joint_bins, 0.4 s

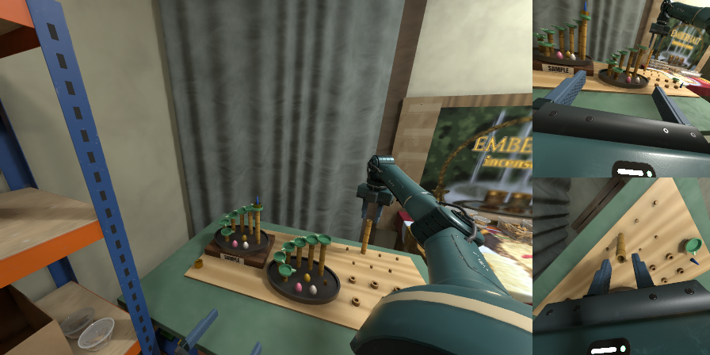R joints 62 78 -32 43 -117 106 -136, 330 -738 178, 0 0 -100, -100 -7 0, 34. L joints 27 22 -73 111 155 7 57, 344 -157 111, 33 -94 7, -94 -34 0, 110. Torso joints 358. Base. Head -38 18. Camera 103 -57 531, 75 -58 -31, -61 -79 0

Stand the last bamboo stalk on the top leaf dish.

122 128 128 127 132 123 128 80 128 128 128 128 128 128 128 255 128 128 128 128 128 128
